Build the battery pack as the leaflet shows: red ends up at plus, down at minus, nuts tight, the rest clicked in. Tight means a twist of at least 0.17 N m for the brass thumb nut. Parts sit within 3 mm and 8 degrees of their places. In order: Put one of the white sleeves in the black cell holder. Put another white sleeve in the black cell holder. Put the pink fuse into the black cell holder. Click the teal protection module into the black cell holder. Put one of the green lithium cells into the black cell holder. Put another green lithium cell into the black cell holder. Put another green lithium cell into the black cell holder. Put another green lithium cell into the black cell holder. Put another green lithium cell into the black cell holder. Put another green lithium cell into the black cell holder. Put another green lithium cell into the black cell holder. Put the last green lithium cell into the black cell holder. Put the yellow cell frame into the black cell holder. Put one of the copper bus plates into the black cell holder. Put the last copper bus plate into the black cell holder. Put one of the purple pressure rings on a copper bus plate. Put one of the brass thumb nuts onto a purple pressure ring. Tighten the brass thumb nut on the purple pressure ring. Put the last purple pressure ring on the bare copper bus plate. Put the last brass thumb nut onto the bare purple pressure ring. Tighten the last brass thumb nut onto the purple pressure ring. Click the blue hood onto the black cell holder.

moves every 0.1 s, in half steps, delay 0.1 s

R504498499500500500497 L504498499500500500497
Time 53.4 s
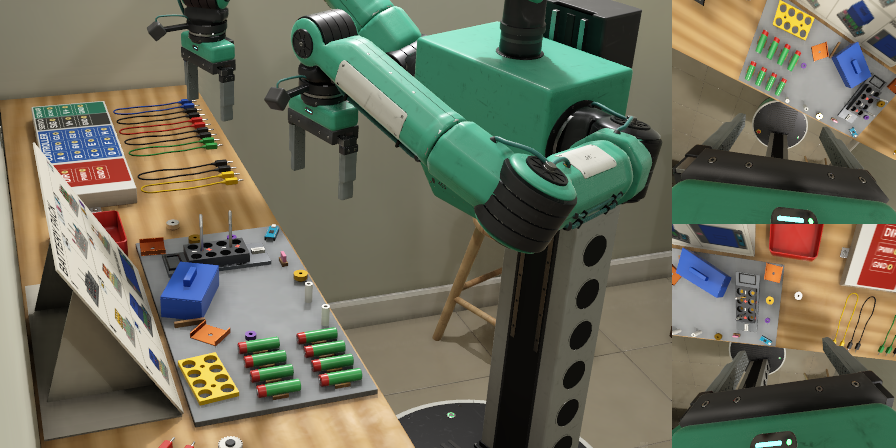C528 R448662679500600500440500580110e478593766 L499656592500600500440500580110e564632532

R501500504500498500500 L504502499
R496502509500496500492 L504508501500502500492e506494499
R492508518500494500500 L503524505e510490498
R486514530500488500486 L504538509500504500487e511488495
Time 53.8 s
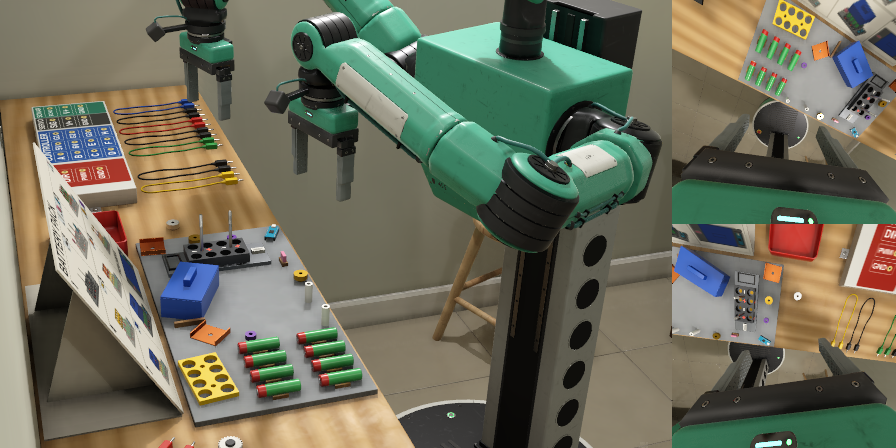C528 R447663680500600500439500579099e478595767 L500657592500600500441500581099e564631532

R480522546500482500500 L507554511500506502500e513488495
R473528560500478502486 L509568510500506502484e515494492
R470530566500476502500 L510584508500508500500e506520492
R468532565500474502492 L511594510500508500484e498542490
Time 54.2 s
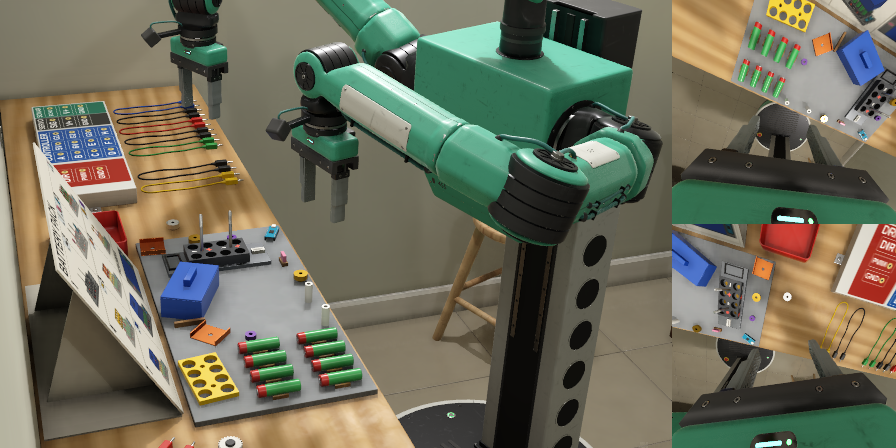C528 R442668690500600500429500570071e478603775 L500670594500600500444500583070e567629531

R470530558502476500500 L511600510500508500500e494554491
R478524548502480500497 L511602510500510502487e494554493
R486516536500486502500 L509596510500510502500
R491506523500492502500 L507580513500508500492
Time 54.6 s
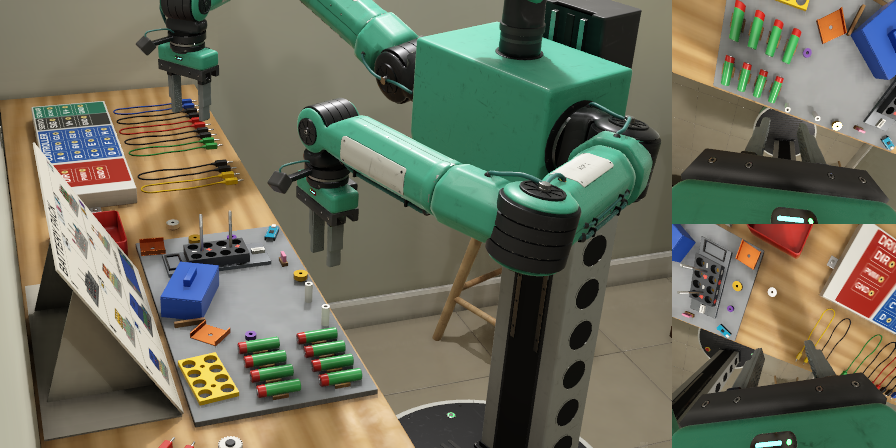C528 R436675702501600500418501557060e478618785 L502692596500600500450500587041e566639529

R497504513 L507568513500506500500
L507558511500506500497
L506542509
L506526507500504502500
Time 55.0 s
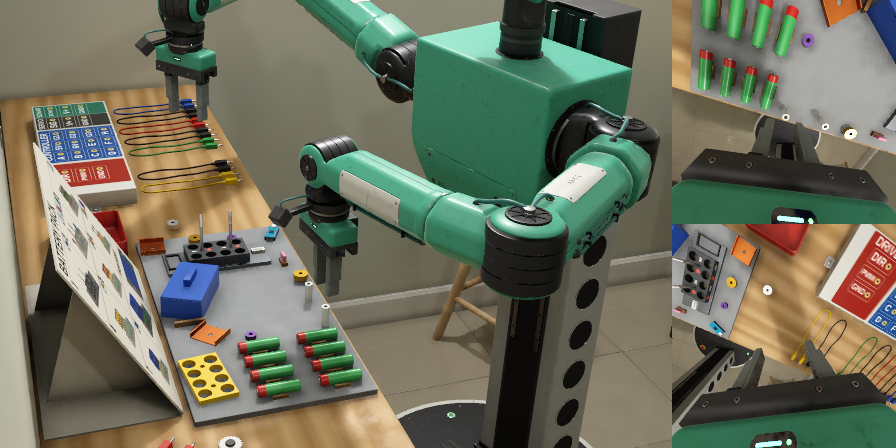C528 R435676704500600500417500555060e478622787 L503706599500600500454500589030e564647529

L503510503500502502500
hold
L502500500
hold
hold
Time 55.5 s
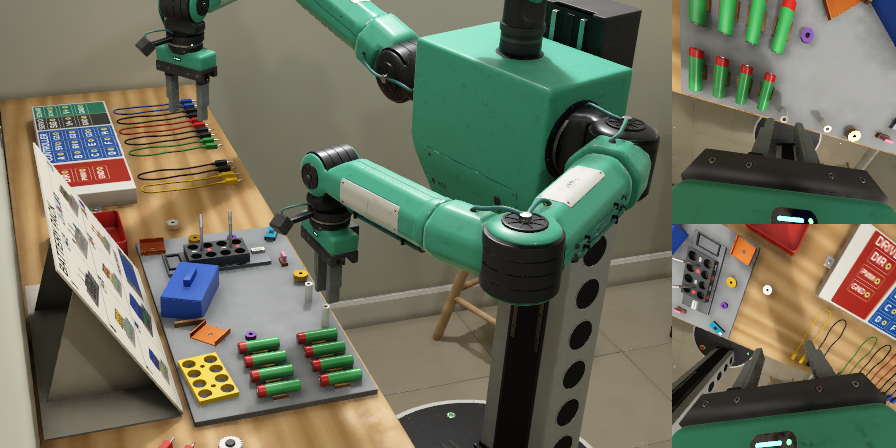C528 R435676704500600500417500556060e478622787 L503709599500600500455500589030e564649529

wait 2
R506494501 L504496501
hold
L504496499
hold
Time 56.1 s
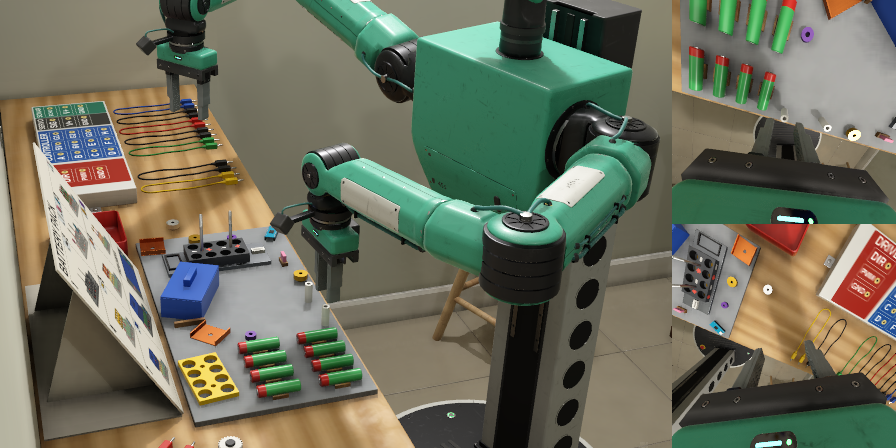C528 R435675704500600500417500556060e479622787 L503709599500600500455500589030e564649529

hold
R502498500 L502504500
L502510501500500500497
L500520502500500500507
L500524502
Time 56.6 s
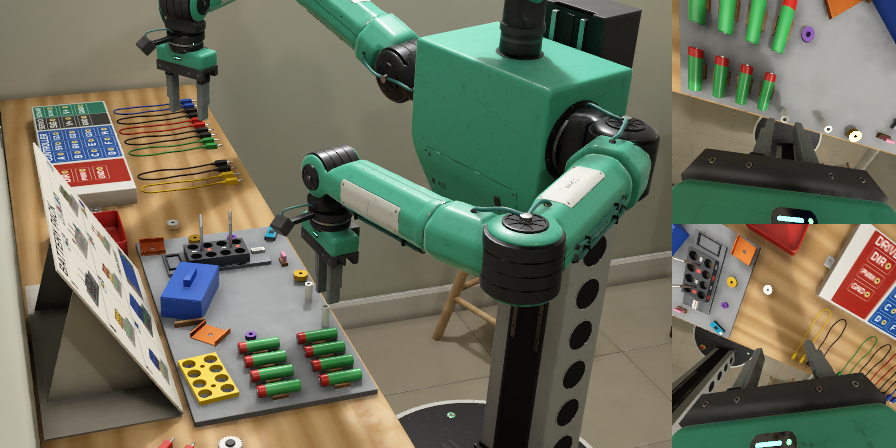C528 R435675704500600500417500556060e479622787 L503710599500600500455500589027e564650529

L502528500
L502526500500500500497
L502520500502500500507
L502512500
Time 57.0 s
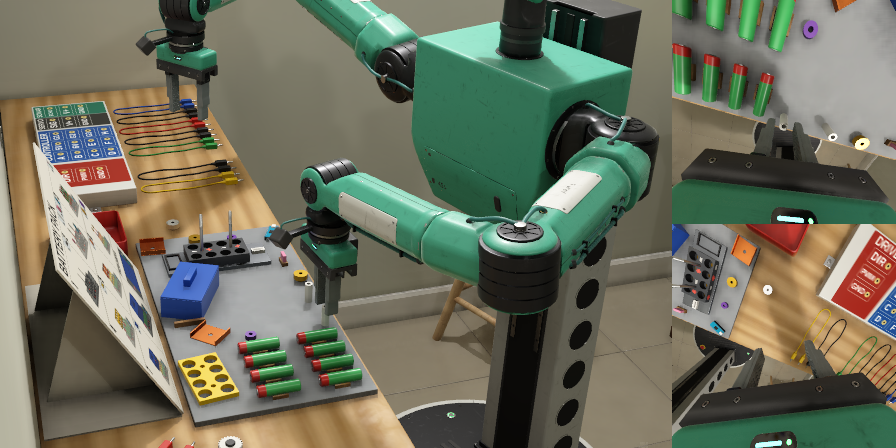C528 R435675704500600500417500556060e479622787 L503716600500600500455500589024e563653529

L504504499500500500500
L504500501
hold
hold
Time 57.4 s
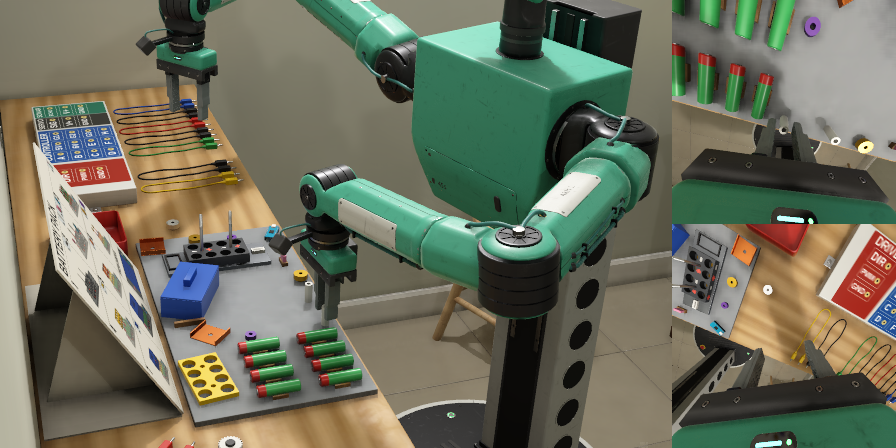C528 R435675704500600500417500556060e479622787 L503717600500600500455500589024e563654529

hold
hold
L502498500500500500476
hold
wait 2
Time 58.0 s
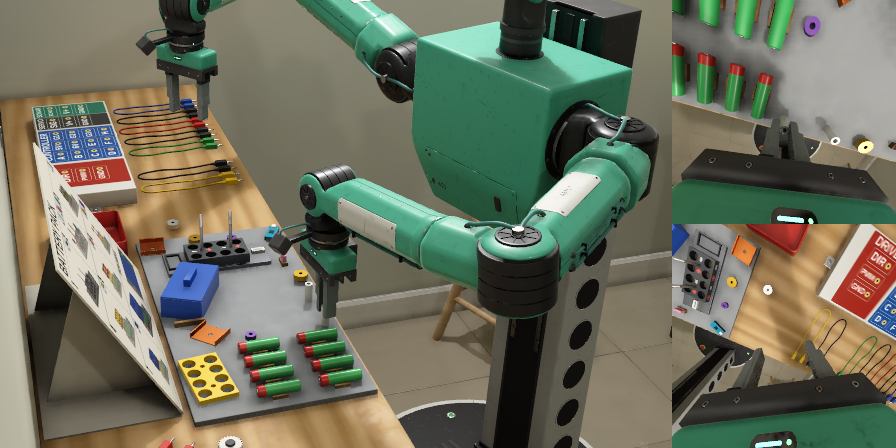C528 R435675704500600500417500556060e479622787 L503717600500600500455500589012e563654529

hold
hold
L504492499
L504484499
L502470500
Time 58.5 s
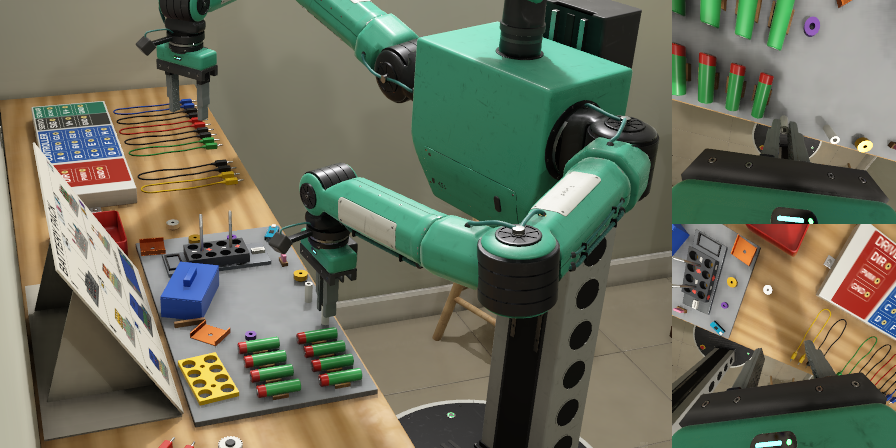C528 R435675704500600500417500556060e479622787 L503716600500600500455500589012e563654529

L500458500
L493444506
L483438514500502500500e479462515
L459444528500504500500
